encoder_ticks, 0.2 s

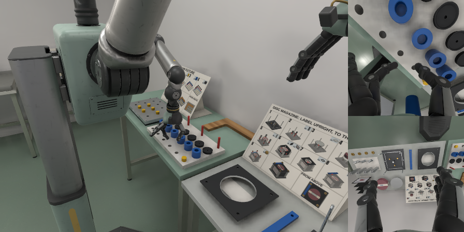R joints -3 145 -3 88 -84 55 2, 402 -539 498, 0 0 -100, 0 100 0, 126, tips 0 -75 145, 23 74 147, 0 74 147, -23 74 147. L joints 88 16 -112 116 -71 -11 -36, 373 45 59, 0 0 -100, 71 -70 0, 36, tips 0 28 145, 23 -102 129, 0 -26 146, -23 -102 129. Torso joints 847. Base. Camera -68 -729 622, 45 77 -45, 87 -50 1
2013,3695,2011,3053,1096,2672,2066,126,0,-75,145,23,74,147,0,74,147,-23,74,147,3052,2235,776,3372,1243,1920,1634,36,0,28,145,23,-102,129,0,-26,146,-23,-102,129,847,0,0,2048

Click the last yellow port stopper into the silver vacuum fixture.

2012,3697,2011,3051,1095,2675,2063,126,0,-75,145,23,74,147,0,74,147,-23,74,147,3046,2141,790,3310,1239,1939,1670,36,0,28,145,23,-102,130,0,-26,147,-23,-102,130,845,0,0,2048
